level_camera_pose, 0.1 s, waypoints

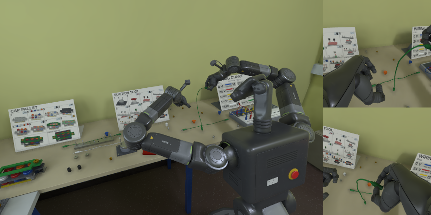R 268 386 955, -39 92 -5, -12 1 99, 1, tips 18 35 106, 18 57 107, 6 45 63, -10 42 56, -22 41 51. L 138 461 907, 61 77 18, 29 0 -96, 19, tips 16 -23 106, 17 -70 108, 6 -43 74, -10 -40 66, -22 -39 60. Base. Camera 1496, -3 46 89, 100 6 0
R567596489461592495488501599001t500500500i500500500m500500500r500500500l500500500 L534615477561577518529500404019t500500500i500500500m500500500r500500500l500500500 B500500500

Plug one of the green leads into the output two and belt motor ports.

R568583490454588491485502599000t500504499i501497498m500499500l501499500 L536617480562576518528500404019m500499500
